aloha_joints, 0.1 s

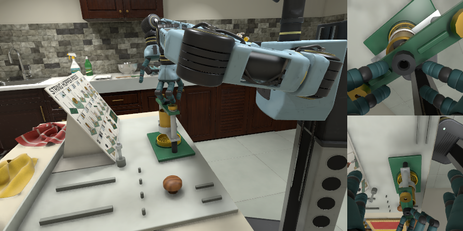R joints 114 22 -100 67 -55 93 23, 528 -71 241, -10 24 -97, -92 -38 0, 112, tips 18 -66 131, 19 66 131, -19 66 131, -19 -66 131. L joints 103 33 -86 103 -77 98 -29, 436 90 181, 0 0 -100, -16 -99 0, 37, tips 19 27 111, 19 -27 111, -19 -27 111, -19 27 111. Torso joints 657. Base. Camera 295 754 377, 19 -92 -34, -98 -18 -4
[1.794, 0.583, -1.497, 1.796, -1.345, 1.719, -0.498, 0.33, 0.019, 0.027, 0.111, 0.019, -0.027, 0.111, -0.019, -0.027, 0.111, -0.019, 0.027, 0.111, 1.996, 0.386, -1.740, 1.164, -0.967, 1.618, 0.402, 1.00, 0.018, -0.066, 0.131, 0.019, 0.066, 0.131, -0.019, 0.066, 0.131, -0.019, -0.066, 0.131, 0.657, 0.000, 0.000, 0.000]

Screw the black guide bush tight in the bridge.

[1.820, 0.558, -1.535, 1.784, -1.333, 1.688, -0.050, 0.33, 0.019, 0.027, 0.111, 0.019, -0.027, 0.111, -0.019, -0.027, 0.112, -0.019, 0.027, 0.112, 1.993, 0.389, -1.741, 1.170, -0.969, 1.613, 0.403, 1.00, 0.018, -0.066, 0.131, 0.019, 0.066, 0.131, -0.019, 0.066, 0.131, -0.019, -0.066, 0.131, 0.659, 0.000, 0.000, 0.000]
